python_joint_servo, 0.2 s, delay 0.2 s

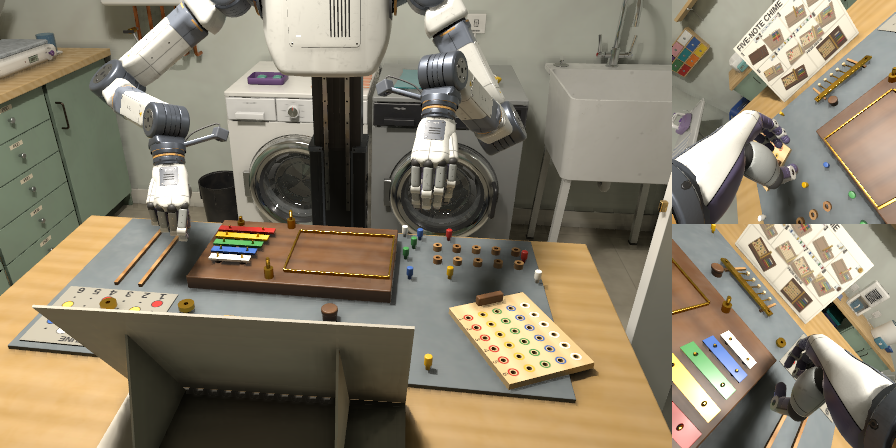R joints 22 52 -42 114 34 -61 33, 502 -231 947, -1 0 -100, 96 27 -1, 14, tips 18 27 107, 17 67 108, 7 43 74, -10 41 66, -21 39 59. L joints 16 31 -15 125 25 -93 23, 494 220 1043, -1 0 -100, -99 12 1, 34, tips 15 -22 124, 21 -71 126, 4 -71 125, -12 -72 122, -27 -74 109. Torso joints 840. Base. Camera 1418 181 1490, -87 -11 -48, -12 99 -2
right.servo_j([0.387, 0.910, -0.734, 1.989, 0.591, -1.059, 0.580])
right.gripper.move(0.014)
right.move_thumb(0.018, 0.027, 0.107)
right.move_index(0.017, 0.067, 0.108)
right.move_middle(0.007, 0.043, 0.074)
right.move_ring(-0.010, 0.041, 0.066)
right.move_little(-0.021, 0.039, 0.059)
left.servo_j([0.278, 0.532, -0.261, 2.187, 0.443, -1.626, 0.401])
left.gripper.move(0.034)
left.move_thumb(0.015, -0.022, 0.124)
left.move_index(0.021, -0.071, 0.126)
left.move_middle(0.004, -0.071, 0.125)
left.move_ring(-0.012, -0.072, 0.122)
left.move_little(-0.027, -0.074, 0.109)
torso.move(0.840)
base.move(0.000, 0.000, 0.000)

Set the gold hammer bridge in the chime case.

right.servo_j([0.545, 0.930, -0.753, 1.714, 0.933, -0.920, 0.163])
right.move_thumb(0.018, 0.026, 0.107)
right.move_ring(-0.010, 0.041, 0.065)
left.servo_j([0.377, 0.423, -0.391, 2.036, 0.358, -1.573, 0.393])
left.move_thumb(0.015, -0.023, 0.125)
